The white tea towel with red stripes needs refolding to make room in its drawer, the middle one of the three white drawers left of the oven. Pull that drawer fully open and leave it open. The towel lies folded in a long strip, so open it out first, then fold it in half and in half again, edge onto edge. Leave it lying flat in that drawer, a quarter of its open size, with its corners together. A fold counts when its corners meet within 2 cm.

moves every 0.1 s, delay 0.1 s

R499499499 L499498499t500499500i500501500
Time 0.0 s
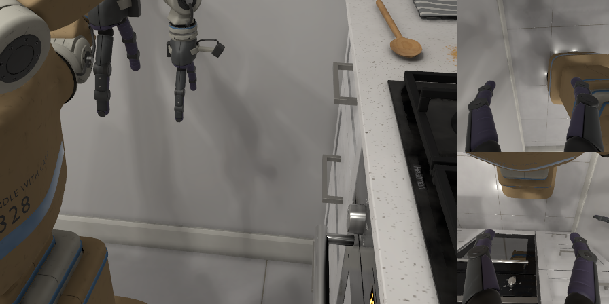C533 R459585432500600500515500599126t500426646i500574647e438547381 L476637519500600500485500401126t500575646i500426647e430555549

L502500498499498499500t500488500i500512500
L508502497497494498500
L514505495495490497500t500489500i500511500
L519507493494488495500t500493500i500511500
L522509492493486494500t500494500i500511500
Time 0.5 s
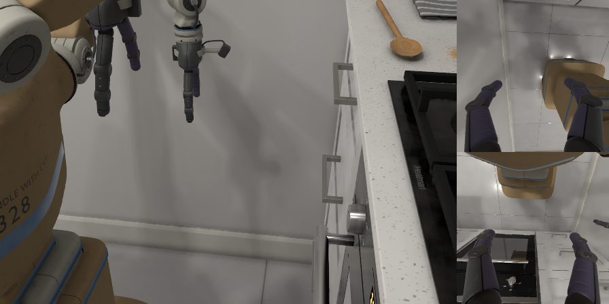C533 R459585432500600500515500599126t500426646i500574647e438547381 L480640518503600495496495400106t500562646i500439647e432557551

L522509492493485494500t500495500i500511500
L522509491493485494500t500494500i500511500
L523508491493485494500t500493500i500511500
L523508492492485493500t500493500i500511500
L523508492492485493500t500492500i500511500
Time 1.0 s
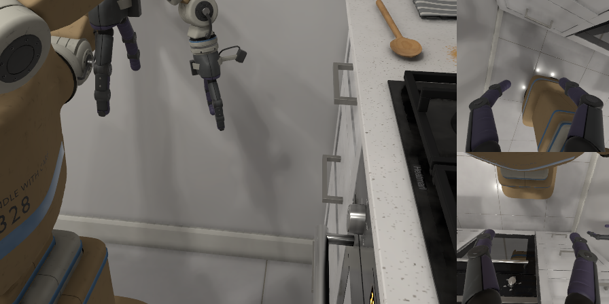C533 R459585432500600500515500599126t500426646i500574647e438547381 L494645513516597484522481404080t500552646i500455647e437563554

L521509491493485494500t500492500i500512500
L522509491493485494500t500492500i500510500
L522508491492485494500t500492500i500505500
L522508492492485494500t500492500i500504500
L522508492493485493500t500489500
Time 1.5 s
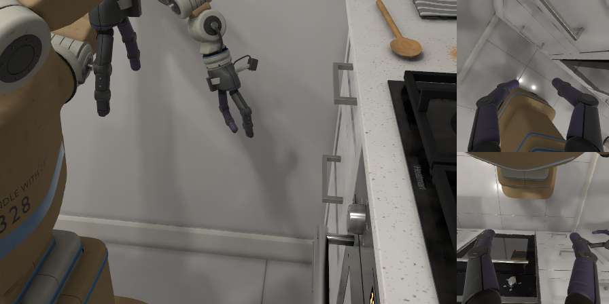C533 R459585432500600500515500599126t500426646i500574647e438547381 L507651508532592478545465418055t500540646i500468647e442570556

L522509491493485493500t500493499i500513497
L522509491493485494500t500495500i500501500
L522509491493485494500t500498500i500499500
L522509490492485494500
L522509491492485494500
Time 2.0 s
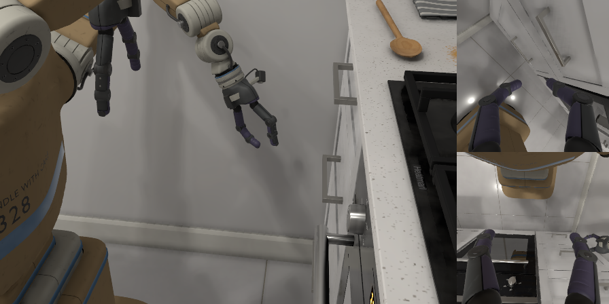C533 R459585432500600500515500599126t500426646i500574647e438547381 L520657504548585477561449439042t500531646i500472647e449573555

L522508491493486494500
L522508491493486493500
L522509491493485493500
L522509490493485494500
L523509490493485494500
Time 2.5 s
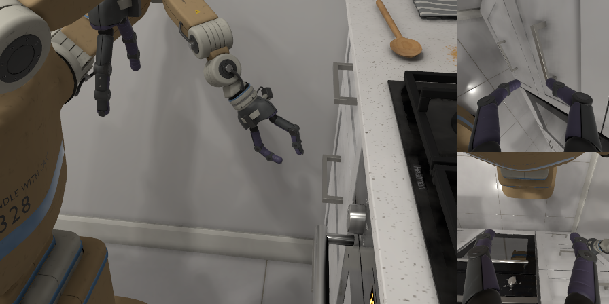C533 R459585432500600500515500599126t500426646i500574647e438547381 L533662500562576482568436466043t500531646i500471647e459576550

L523508490492485494500
L519507492493487494500
L513505494496491496500
L507502496498495498500
L502499498499498499500
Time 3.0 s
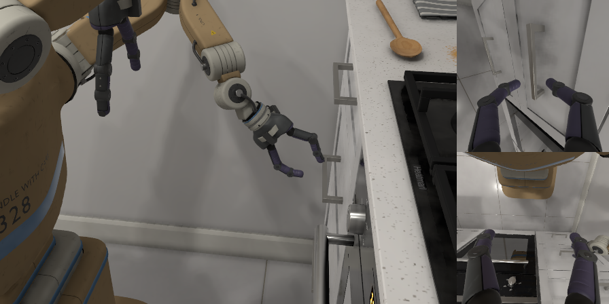C533 R459585432500600500515500599126t500426646i500574647e438547381 L544667496572569489568427489043t500531646i500471647e470580541

hold
hold
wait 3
L499497499
hold
L499497499
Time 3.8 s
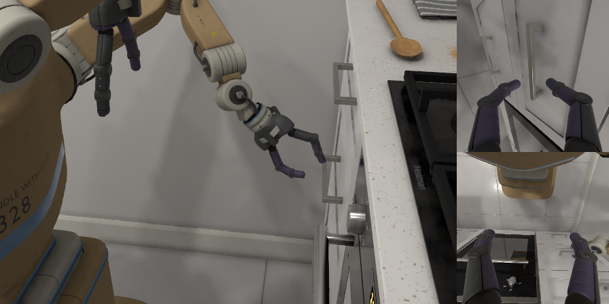C533 R459585432500600500515500599126t500426646i500574647e438547381 L544666495572568489568427490043t500531646i500471647e471580540

hold
hold
L509508498t500494500i500505500
L519517497
L522520496t500494500i500505500
L521518496t500494500i500505500
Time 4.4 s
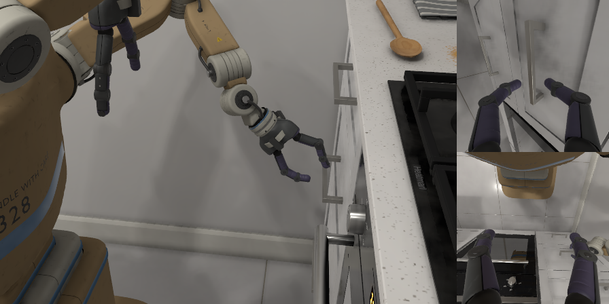C533 R459585432500600500515500599126t500426646i500574647e438547381 L548670495572569489568427490036t500527646i500473647e474583537

R498499499 L512511497t500494500i500505500
Lt500494500i500505500
L499498500t500494500i500505500
Lt500494500i500505500
Lt500494500i500505500
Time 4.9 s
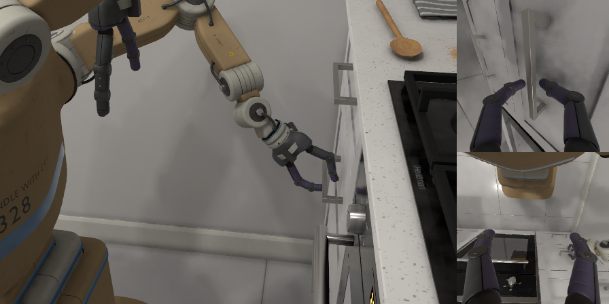C533 R459585432500600500515500599126t500426646i500574647e438547381 L554676494572568489568427490021t500518646i500480647e478587533

Lt500494500i500505500
Lt500494500i500505500
Lt500494500i500505500
Lt500494500i500505500
Li500505500
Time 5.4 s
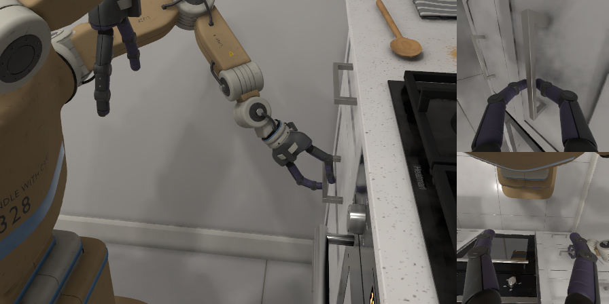C533 R459585432500600500515500599126t500426646i500574647e438547381 L554676494572568489568427490005t500509646i500487647e478587533

Lt500500499i500505500
Lt500494497i500507497
Lt500483491i500521488
Lt500474485i500532479
Lt500473483i500535475
L495497500i500535476
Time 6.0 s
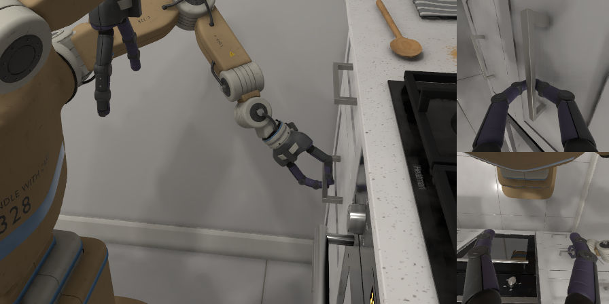C533 R459585432499600500515500599126t500426646i500574647e438547381 L554676494572568489568427490000t500504645i500492646e478587533

L489496501t500479486
L479496502
L468496504
L458496506t500478486
L453496506e480503526
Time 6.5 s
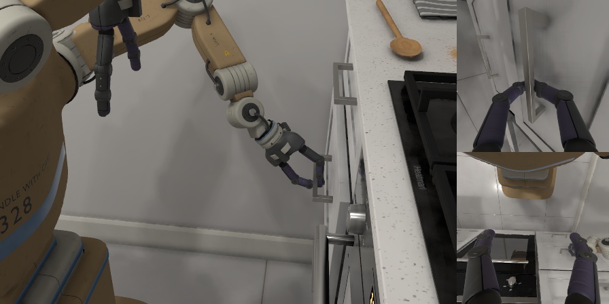C533 R459585432500600500515500599126t500426646i500574647e438547381 L548676495572568489568427490000t500501644i500494645e476586537

L452497506i500534476
L454497506
L463497505
L474497503
L486497501i500536475
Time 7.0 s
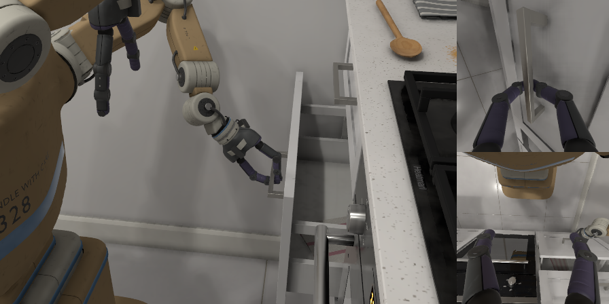C533 R459585432500600500515500599126t500426646i500574647e438547380 L525676498572568489568427490000t500500643i500492646e465588549

hold
Li500537474
hold
Lt500485491i500530482
Lt500498499i500511495
Lt500511502i500495500
Lt500518502i500483500
